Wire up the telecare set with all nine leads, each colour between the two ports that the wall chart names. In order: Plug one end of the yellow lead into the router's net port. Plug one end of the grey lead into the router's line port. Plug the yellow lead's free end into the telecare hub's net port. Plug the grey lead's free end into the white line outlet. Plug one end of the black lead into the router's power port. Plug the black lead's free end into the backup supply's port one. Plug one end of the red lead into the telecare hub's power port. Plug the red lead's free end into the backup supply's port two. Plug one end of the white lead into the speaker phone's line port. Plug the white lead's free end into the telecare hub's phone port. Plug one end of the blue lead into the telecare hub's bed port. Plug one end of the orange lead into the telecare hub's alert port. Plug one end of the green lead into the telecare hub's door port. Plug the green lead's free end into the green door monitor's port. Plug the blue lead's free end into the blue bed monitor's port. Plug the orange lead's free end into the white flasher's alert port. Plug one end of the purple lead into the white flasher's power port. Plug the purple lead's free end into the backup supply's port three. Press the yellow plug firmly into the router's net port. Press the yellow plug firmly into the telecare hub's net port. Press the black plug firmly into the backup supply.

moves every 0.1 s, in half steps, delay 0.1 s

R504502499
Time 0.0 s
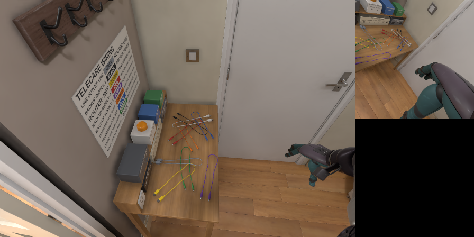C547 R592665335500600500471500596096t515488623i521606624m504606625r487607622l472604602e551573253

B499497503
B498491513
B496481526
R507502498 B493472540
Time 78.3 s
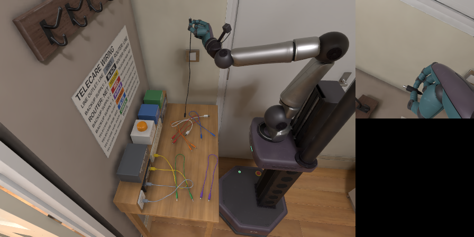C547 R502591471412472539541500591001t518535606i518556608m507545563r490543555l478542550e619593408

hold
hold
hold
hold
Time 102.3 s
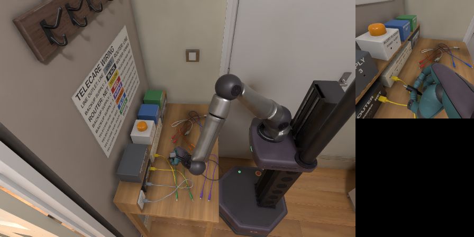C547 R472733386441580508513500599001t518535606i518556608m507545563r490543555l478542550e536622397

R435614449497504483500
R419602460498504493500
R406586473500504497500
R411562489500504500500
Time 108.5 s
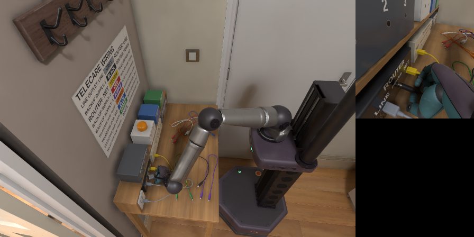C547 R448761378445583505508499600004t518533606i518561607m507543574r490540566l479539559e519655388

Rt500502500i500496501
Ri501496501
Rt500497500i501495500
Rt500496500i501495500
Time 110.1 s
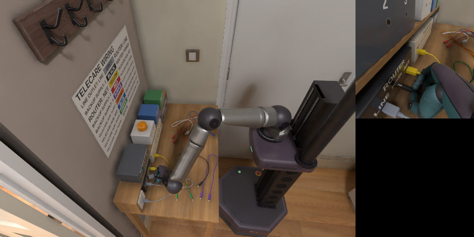C547 R448762378445583504507500600000t518534607i519553608m507543567r490540559l479540553e519656389

R501482496m500500497l500501498
R499482496m500501498r499501498
R497482494
R496484496
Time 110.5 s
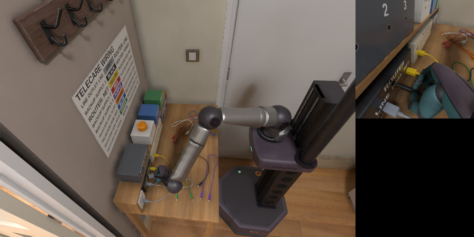C547 R449760377445583504507500600000t517536606i519552608m507544564r490541557l479541551e520654389

R494486497m500501499r500502499l500501500
R493488499
hold
hold
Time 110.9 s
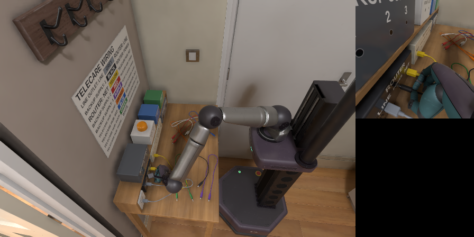C547 R448758377445583504507500600000t518536606i519552608m507545563r490543556l478542551e520653389

hold
R491494497t501512494i502489493
R489494497t502518490i504484489m500500501
R484494496t502519488i504482487
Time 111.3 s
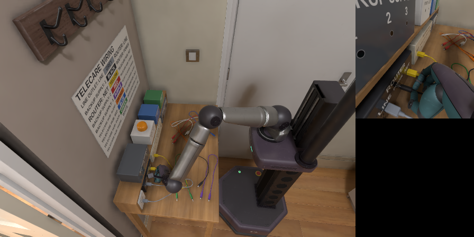C547 R448758377445584504507500600000t518536606i519553608m507545563r490543556l478542551e520653389

R482492496
Rt502519488
Ri504481486m500500499
hold
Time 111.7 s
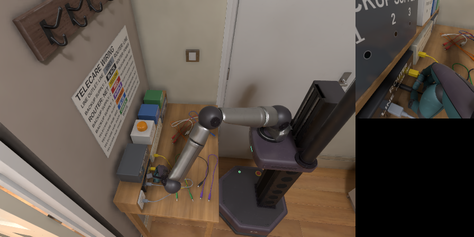C547 R447758377445584504507500600000t518537606i519553608m507545563r490543556l478542551e520654389

hold
R494494497
R499494499
R500494497t502513491i503487490m500499503r500499502l500500501
Rt500503498i500500496m499498507r500499504l501498505
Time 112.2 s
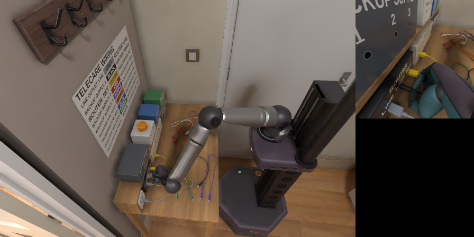C547 R447758377445583504507500600000t518537607i519553609m507545563r490543556l478542551e520654389

Rt500494501i499510499r500496507
Rt500492502i499511500m500500508r500498507l501498506
R500496500500498500500t500491502i499511501r500499505
R501500501t499497499i499504500m500500504r500501503
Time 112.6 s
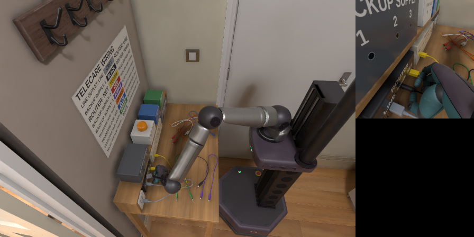C547 R447757376445583504507500600007t518531607i518563608m506543572r490540564l479539557e520653388

Rt500500499r500500502l500500502
R504498501t500501499i500499500l500500501
R513486501i500499500
R527470501
R565450499500490500500
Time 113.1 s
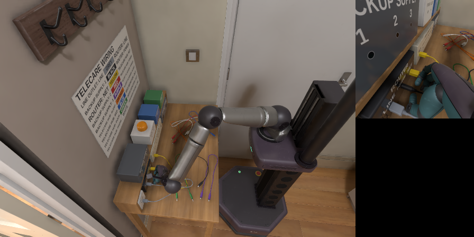C547 R447757376445583503506500600009t518530606i518565608m506543574r490540566l479539560e520653389

R606438497500480500500
R641438497499466499500
R658448503500456497500
R663466507500448497500
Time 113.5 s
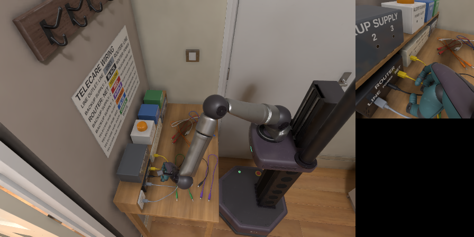C547 R461748375445583498497500600009t518530606i518565608m506543574r490540566l479539560e526638391

R664480508501442496500
R666494507501436496500
R666508507503432497500
R658532503503430497500
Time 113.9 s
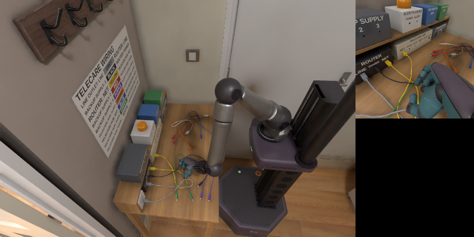C547 R488744375449584481465500594009t518530606i518565608m506543574r490540566l479539560e537622393

R640554499501434496500
R600566491500450497500
R558564486499470499500
R524546490
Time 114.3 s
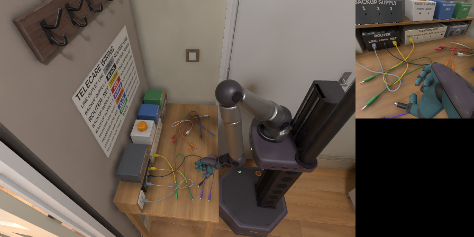C547 R512751374461585465433499574009t518530606i518565608m506543574r490540566l479539560e534626390

hold
R503506500500498500500
hold
hold
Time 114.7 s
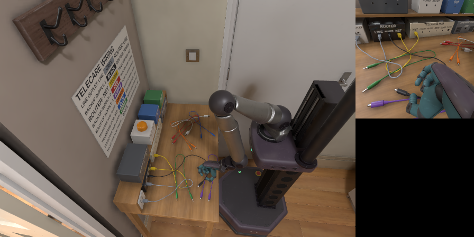C547 R515757373463585463428500570009t518530606i518565608m506543574r490540566l479539560e530633388

hold
R488516489500502500500
R477532478
R473542474500502497500
R478536479
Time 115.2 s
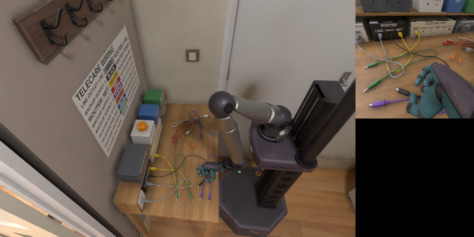C547 R514759371463585463429500570009t518530606i518565608m506543574r490540566l479539560e529635387

R488526489
R496516493
R497508497
hold
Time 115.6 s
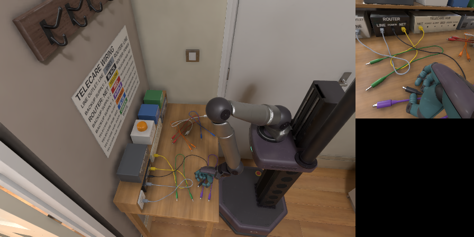C547 R511765368464586463429501571009t518530606i518565608m506543574r490540566l479539560e527640385

hold
Rt500504501i501495500
hold
Ri501495500
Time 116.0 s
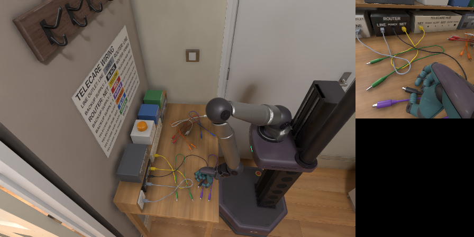C547 R510765368464586463429501570008t518531606i518564608m506543574r490540566l479539560e527640385

Ri500495500
Rt499502500i500495500
Rt499503500i500495500
Rt499499500i500499500
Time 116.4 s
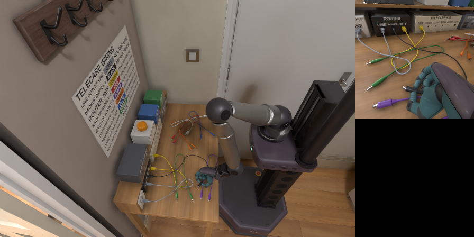C547 R510765368464586463429501570002t518533606i518557608m506543574r490540566l479539560e527640385

Rt500503498i501496498m500500499r500500499l500500499
Rt500507497i501493496m500500497r500500497l501500497
Rt500509496i501492495
Rm500500497r500500497l501501497
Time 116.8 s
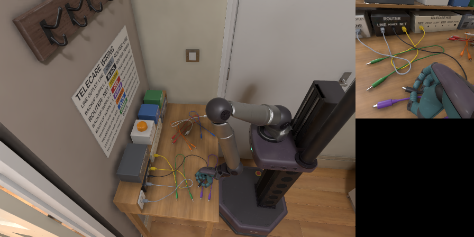C547 R510765368464586463429501570001t518534606i519556608m506543573r490540565l479539558e527640385

Ri502492496m500500497r500500497l501500497
Rm500500497r500500497
R501492501t500512494i502489493m500500497r500500497l500500498
R496476501t501513493i502487492m500500497r500500497l500500498
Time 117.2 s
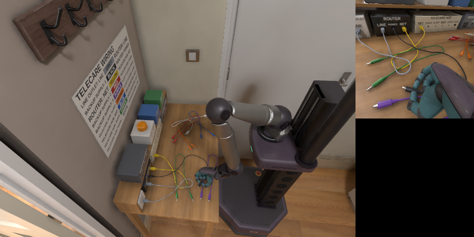C547 R510765368464586463429501570000t518534606i519556608m506543569r490540561l480539555e527640385

R483454500501508501500m500500497
R463432498503524500500t501510495i498491494m500500497r500501498l500501498
R443422495503540497500t501506497i501493496
R428420491504552496500t501507497m500501498e546430516
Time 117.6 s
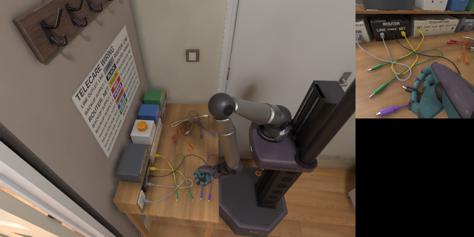C547 R507759368462586466432500574000t517534606i519556609m506543565r490540558l479540552e530633386

R418424490503558494500r499501499l500501499e533450518
R411428489503560494500t501508496i501492495m500501499
R408434492501560493500t501507497i500493496m500501499r500501499l500501499
R405438492501558493500t501508496i501492495r500501499
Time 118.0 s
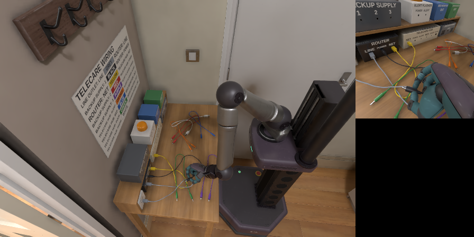C547 R494746367456588480459500591001t517534606i520556609m506544563r490541557l478541551e536623389

R405442492500556494500t501507497i501493496
R401446493500554494500t501508496i501492495r500502499
R398450493500550494500t500506497i500493496
R395454496500544494500t501508496i501492495
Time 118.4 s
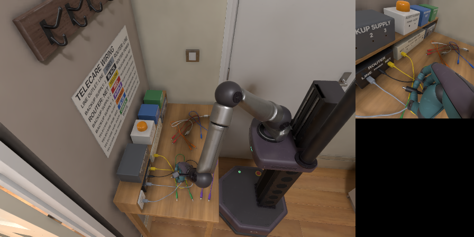C547 R477737366455589496491500600001t517534606i519556609m506545562r490542556l478542551e535625390

R397460498500536497500t501509496i502491495
R397464500500524497500t501510495i502490494
R405472503500514500500t501511494i502489493
R424478507t502513493i503488492
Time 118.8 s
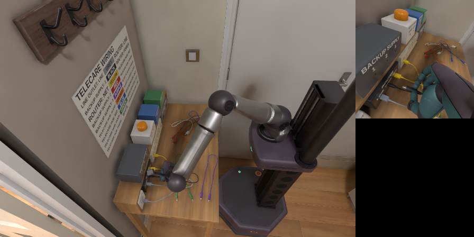C547 R459730365458591506513500599001t517534606i519556609m506545562r490543556l478542551e529634388

R449486507i502487491
hold
R492496503t501511494i502489493
Rt501508496i502493496
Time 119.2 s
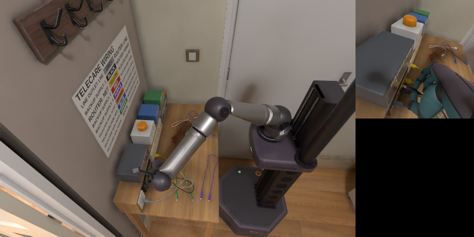C547 R449727366459591507516500599001t518534606i519555608m506545562r490543556l478542551e526640387

Rt500506497i499494497
R501498501
Rt501506497i499494496
hold
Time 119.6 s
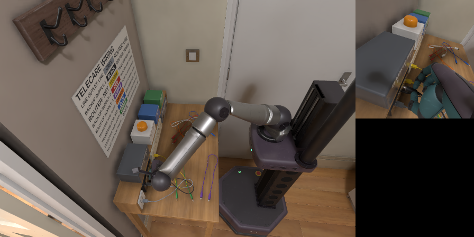C547 R448727366458591507516500599001t517534607i518555609m506545562r490543556l478542551e526640387

hold
hold
hold
hold
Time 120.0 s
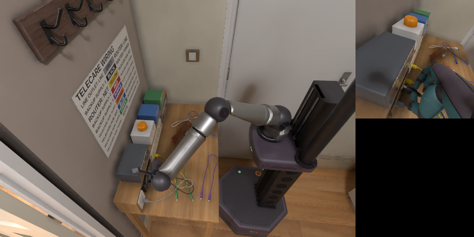C547 R448727366458591507516500599001t517534607i519555608m506545562r490543556l478542551e526640386

hold
hold
R497494503500490503500
R493490504500482503500
